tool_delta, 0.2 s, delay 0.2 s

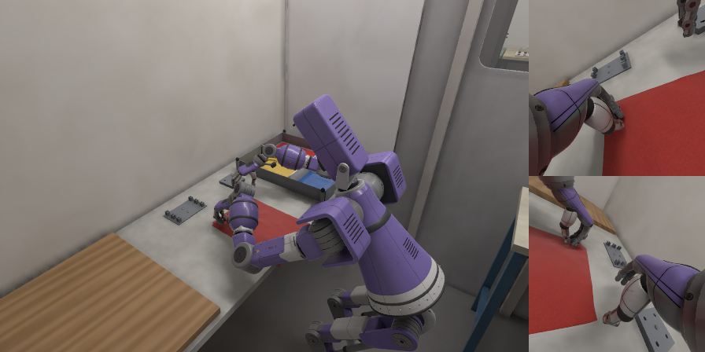R -122 892 1353, -21 98 -7, -93 -22 -30, 69, tips 15 5 124, 21 89 125, 4 89 125, -13 89 122. L -194 933 1148, -2 100 1, 93 3 -37, 5, tips 15 -37 125, 21 -55 126, 4 -57 125, -13 -58 122. Base. Camera 1760, -1 52 85, 100 2 0

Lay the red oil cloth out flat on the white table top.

R500500500500500500501t500500500i500500500m500499500r500500500 L501499508500500500537t500521500i500478499m500479500r500483500 B500500500
